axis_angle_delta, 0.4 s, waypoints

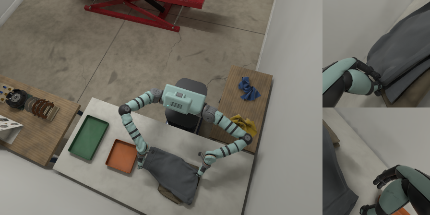R 653 -130 113, 5 0 -100, 100 0 5, 48, tips 13 9 104, 17 70 106, 4 70 106. L 563 297 56, 24 -4 -97, -96 14 -25, 0, tips 12 -42 103, 19 -49 106, 4 -32 101. Base. Camera 638 178 1580, -30 -22 -93, -37 92 -10

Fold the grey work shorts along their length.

right position: 0.0 0.0 0.0; gripper: 4.8; thumb: 0.0 0.0 0.0; index: 0.0 0.0 0.0; middle: 0.0 0.0 0.0
left position: -0.4 0.0 0.0; rotation: 0.15 0.99 0.00 2.2; gripper: 1.3; thumb: 0.1 1.9 0.1; index: -0.1 -1.1 -0.1; middle: -0.1 -2.7 0.5
